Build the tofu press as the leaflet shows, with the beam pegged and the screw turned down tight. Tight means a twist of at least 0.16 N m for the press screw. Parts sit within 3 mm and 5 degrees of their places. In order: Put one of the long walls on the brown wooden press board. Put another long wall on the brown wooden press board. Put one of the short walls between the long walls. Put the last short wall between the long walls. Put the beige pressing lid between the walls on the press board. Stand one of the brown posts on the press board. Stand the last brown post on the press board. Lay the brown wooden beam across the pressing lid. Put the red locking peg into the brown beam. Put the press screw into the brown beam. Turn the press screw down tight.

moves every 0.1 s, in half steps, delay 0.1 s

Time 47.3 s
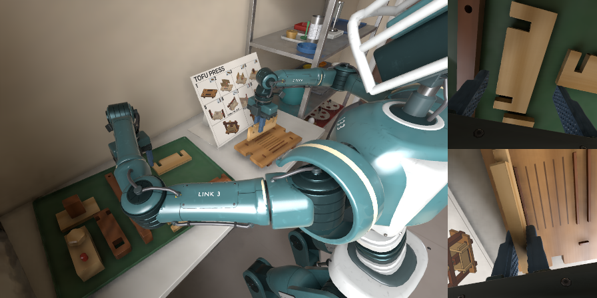C540 R539638445499600500567500426011e612585460 L431641389501600500576499564082e465593322

hold
hold
R497502501
R497506501501500498500
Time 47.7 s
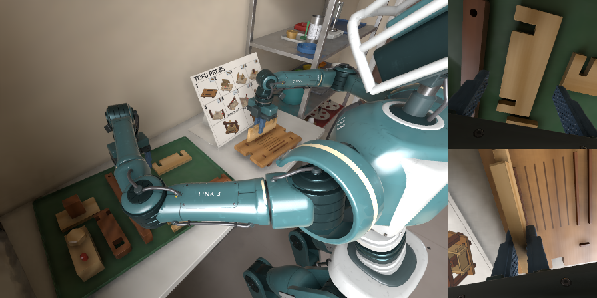C540 R539638445499600500567500426011e612585460 L430641388501600500577500564082e465593322

R499510502
R499510502501502498500
R499508502
R499506502
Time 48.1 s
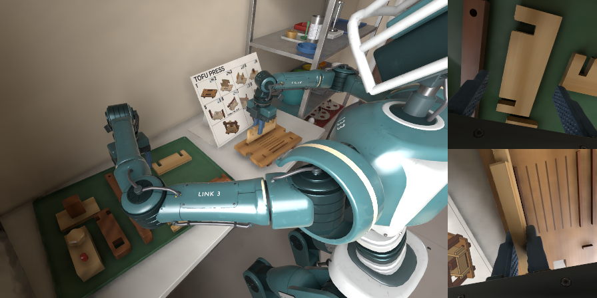C540 R539640445500600500566500425011e612586459 L430641388501600500577500564082e465593322

R499506502
R499506502
R499508502 L500500500
hold
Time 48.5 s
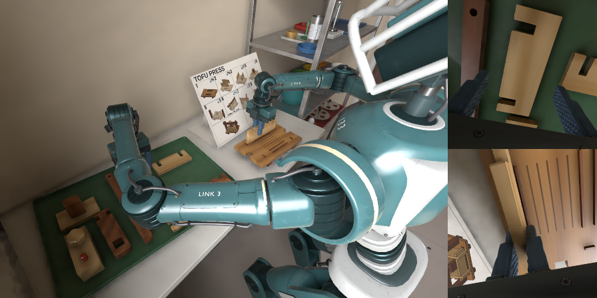C540 R538641445500600500566500425011e612586459 L431641388501600500577500564082e465593322

R500510500
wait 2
R499506502
R499502502
R500500500
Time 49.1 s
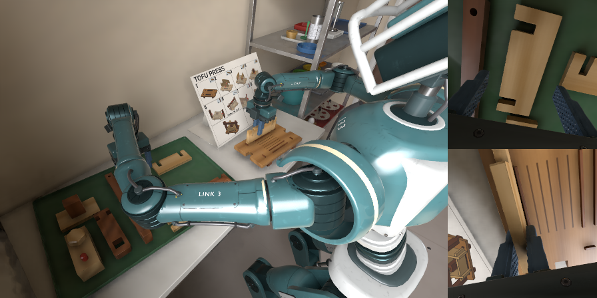C540 R538641445500600500566500425011e612586459 L431641388501600500576500564082e465593322

hold
R503500499
hold
hold
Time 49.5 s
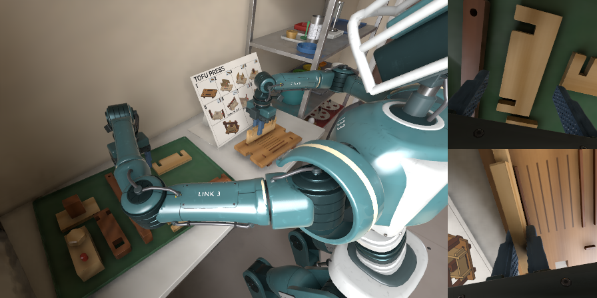C540 R538641445500600500566500425011e612586459 L430641388501600500576500564082e465593322

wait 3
R503500499
Re504492502
hold
hold
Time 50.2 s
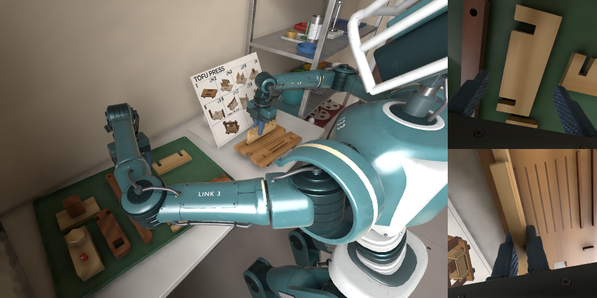C540 R539641445501600500566500425011e612586459 L430641388501600500576500564082e465593322

R500502500
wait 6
R498502499
hold
hold
R497502501
hold
R499504502
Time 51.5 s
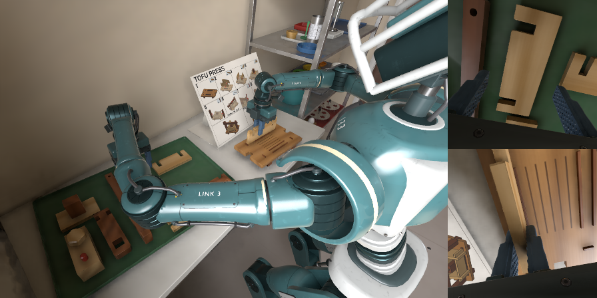C540 R539641445501600500566500425011e612585459 L430641388501600500576500564082e465593322

hold
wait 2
R500500500
R500502500
hold
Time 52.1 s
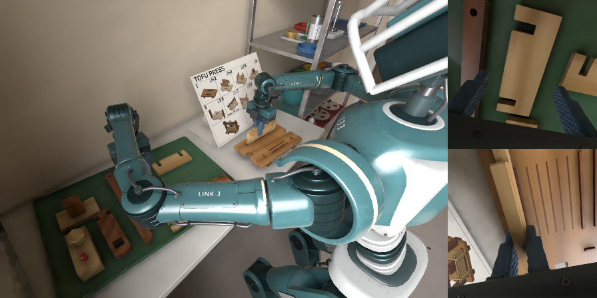C540 R539641445501600500566500425011e612586459 L430641388501600500576500564082e465593322

R500504500
R500504500
R500504500
hold
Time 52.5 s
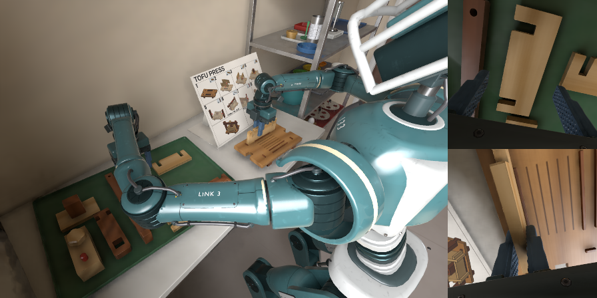C540 R539642445500600500566500425011e612586459 L430641388501600500576500564082e465593322

hold
R500504500501500498523
hold
hold
hold
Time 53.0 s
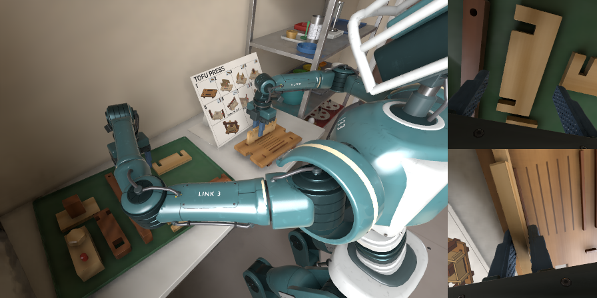C540 R539642445501600500566500425021e612586459 L430641388501600500576500564082e465593322

hold
hold
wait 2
R498484499 L500502500
R498466499 L500504500
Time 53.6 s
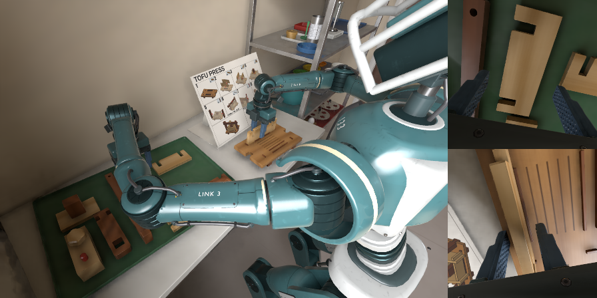C540 R539642445501600500566500425034e612586459 L430641388501600500576500564082e465593322

R498448499501498503500 L500508500
R501440498501496503500 L499510502
R500442494500490504500 L499510502
R496452490501486509500 L500510500
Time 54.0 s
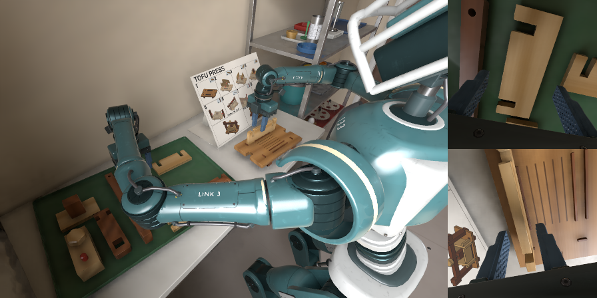C540 R539631445499600501568501426034e612580460 L430643389501600500576500564082e465594322

R493464486500480511500 L500510500
R488472486500474515500 L501508503
R489478485501470518500 L501508503
R490482483501468518500 L501510503
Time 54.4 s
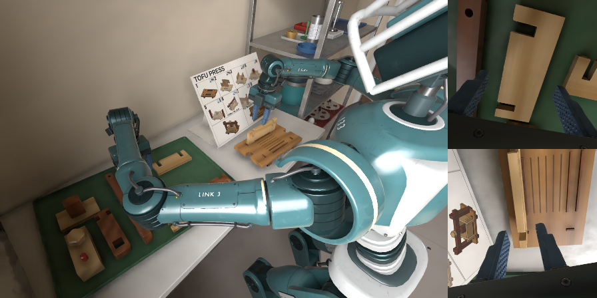C540 R537624443491600500577507436034e614579460 L430645389501600500577500564082e465594322

R490482478501468518500 L500510500
R488480478500466520500 L500510500
R488478478500466520500 L500510500
R490478478500466520500 L500508500
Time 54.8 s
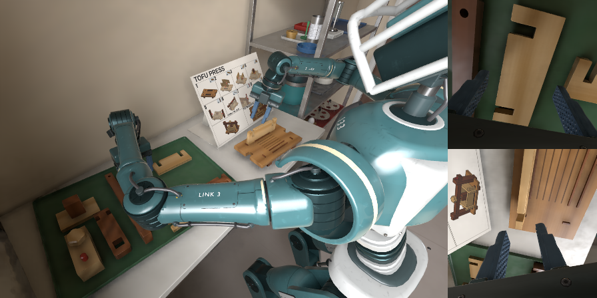C540 R534619438476597497589521460034e618579461 L430647389501600500576500564082e465595322

R490478478500466520500 L500508500
R488480478500468520500 L500508500
R488480478500468520500 L500508500
R490480478500466520500 L498508499501502498500
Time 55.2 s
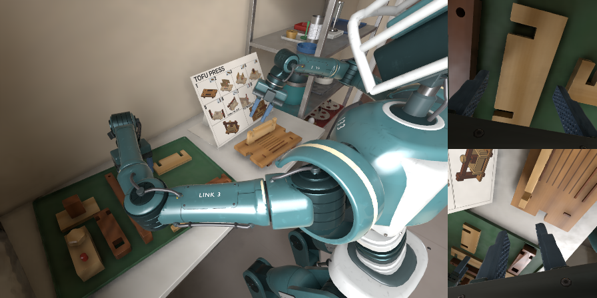C540 R532615433465593491592533480034e620581462 L431649389501600500577500564082e466596322

R490478476502466520500 L498508499
R491478475502466520500 L499508502
R490478476501468518500 L500508500
R490478476501468518500 L500508500
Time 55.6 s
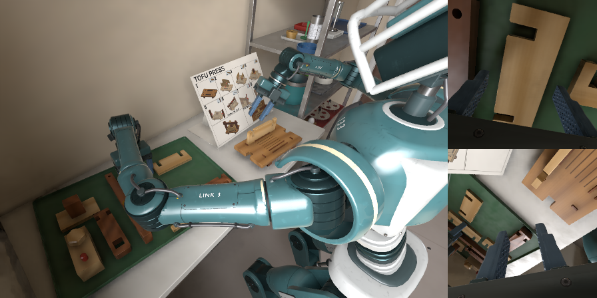C540 R530610428455587482588546503034e623583462 L430650389501600500577499564082e466596323

R491478475500466520500 L500506500
R492478477500466520500 L500506500
R492476477500468520500 L500506500
R492476477500468520500 L500508500
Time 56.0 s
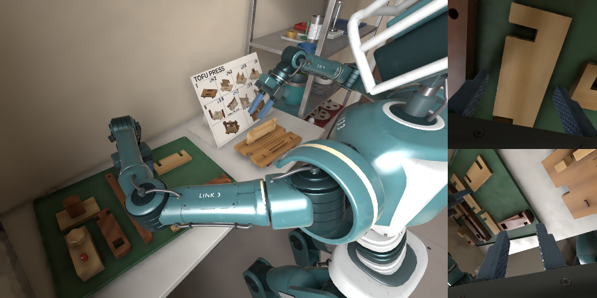C540 R528606423449581470578558525034e624586462 L430652389501600500577499564082e466597323

R491476475500466520500 L502508501
R491478475501468518500 L502506501
R494482478500472515500 L500504500
R496486483500480511500 L501504498
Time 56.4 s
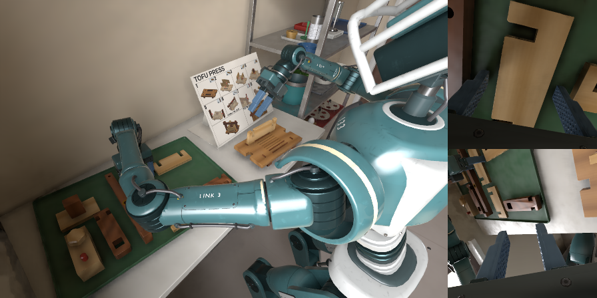C540 R526600417447573456558569544034e622589461 L431654389501600500577499564082e466598323

R497492492501490507500
R499498497501496503500
hold
hold
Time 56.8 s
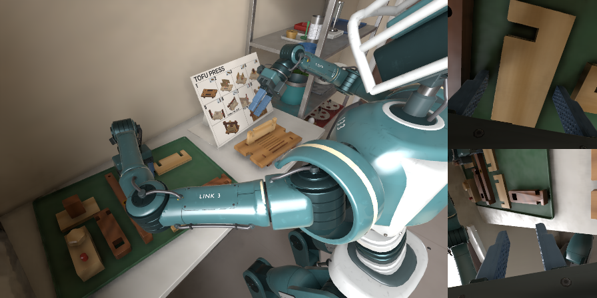C540 R525598415447570453552571548034e621590461 L431654389501600500577499564082e466598323

L500500500500500500460
L500500500500500500460
L500500500500500500460
L500500500500500500460
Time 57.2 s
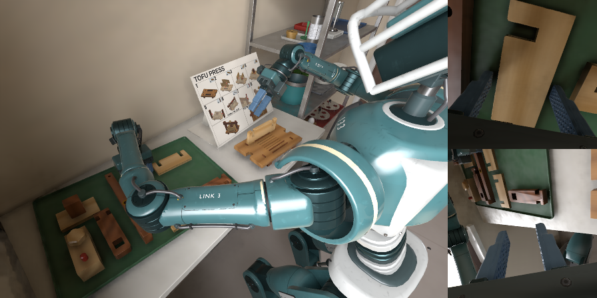C540 R525598415447571453552571548034e621590461 L431654389501600500577499564068e466598323

L500500500500500500460
L500500500500500500490
L500500500500500500490
L500500500500500500490
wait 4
L500496500
L500490500
L500482500
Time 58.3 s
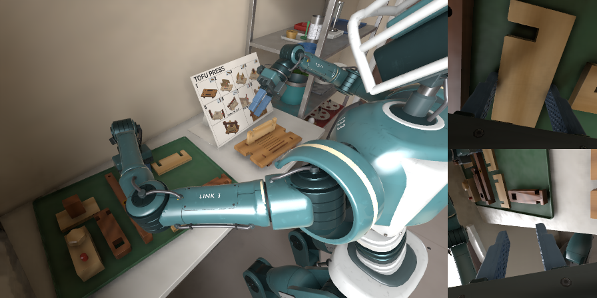C540 R525598415447571453552571548034e621590461 L431654389501600500577499564059e466598323

L500478500
L498472499
L500468500
L502462501500502500500
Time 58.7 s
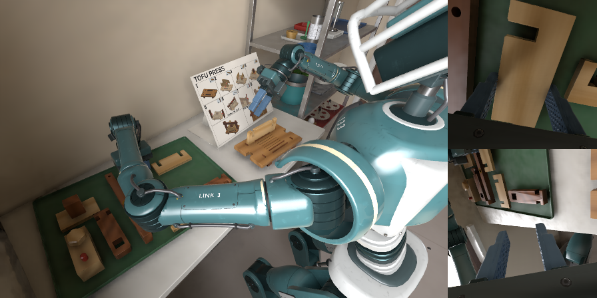C540 R525598415447571453552571548034e621590461 L431649389501600500577499564059e466596322

L504460502502506501500
L510464502502512501500
L516470504503520499500
L522480505504528500500
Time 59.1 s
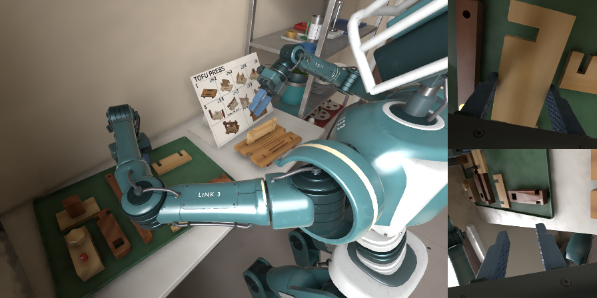C540 R525598415447571453552571548034e621590461 L432641389501600501580499560059e465593321

L526486506507532499500
L529488508507536499500
L531486509507538499500
L532486507507536499500
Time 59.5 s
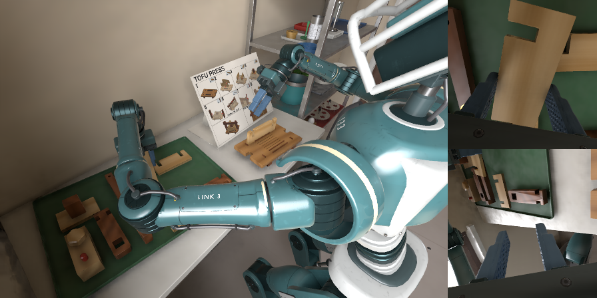C540 R525598415447571453552571548034e621590461 L437637391502600505592496540059e465592319

L532486507507536499500
L532488507507538499500
L532488507507538499500
L533486505507538499500
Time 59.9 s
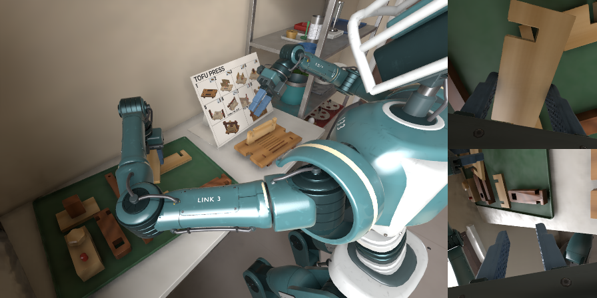C540 R525598415447571453552571548034e621590461 L444635392504599509599495513059e465592316

L531486504507536499500
L528486505507536499500
L530486506507538499500
L530486506507538499500
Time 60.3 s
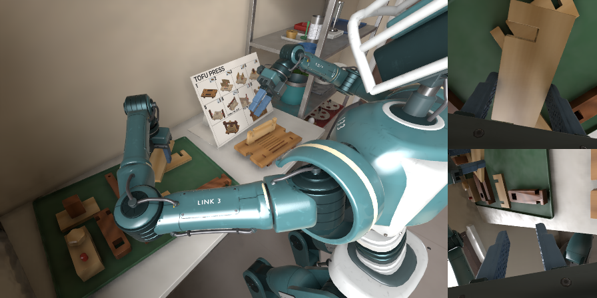C540 R525598415447571453552571548034e621590461 L450632394508599513599494485059e465592314

L530486506507538499500
L530486506508538501500
L533488505508536501500
L533488503507536499500
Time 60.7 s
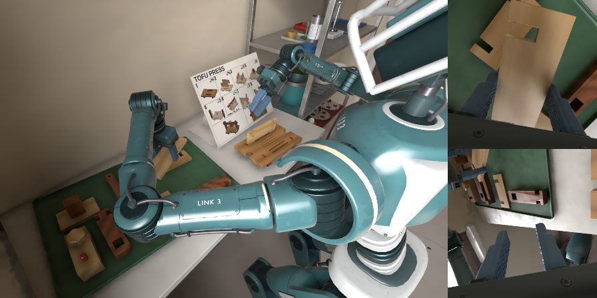C540 R525598415447571453552571548034e621590461 L457629395512598516590496457059e465592314

L533486505507536499500
L532486507509538499500
L532488507511536500500
L532490507513534501500
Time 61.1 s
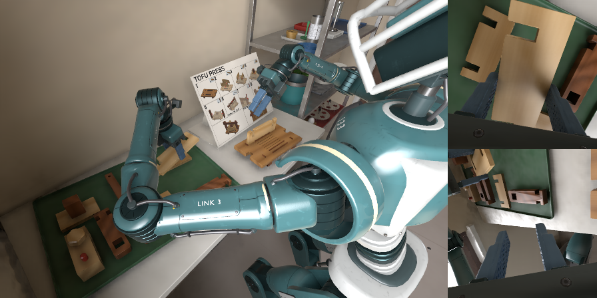C540 R525598415447571453552571548034e621590461 L464626396516597517575499434059e465592314

L531492509514534504500
L535492510516534504500e499496491
L537492511518532503500
L536490513520532504500
